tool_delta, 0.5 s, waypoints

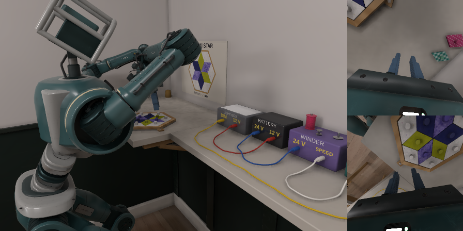R -80 270 1027, 14 99 1, -2 0 100, 34. L -155 266 1384, 0 100 0, -69 0 73, 26. Base. Camera 373, -1 29 96, 100 3 0

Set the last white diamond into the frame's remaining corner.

R456409466499511478536 L499500501 B500500500
